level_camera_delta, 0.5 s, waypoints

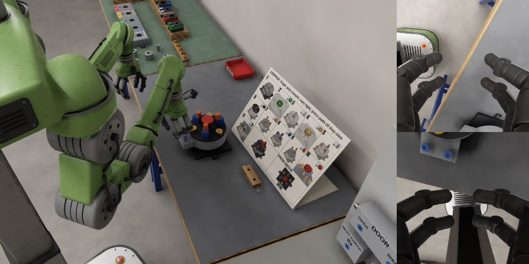R -83 847 874, 0 100 0, 60 0 -80, 23, tips 19 -19 131, 18 19 130, -18 19 131, -18 -19 131. L -276 888 1151, 0 100 0, 71 0 70, 52, tips 19 34 146, 18 -34 147, -18 -33 146, -18 34 147. Base. Camera 1012, 0 70 72, 100 1 0

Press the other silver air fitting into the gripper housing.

done
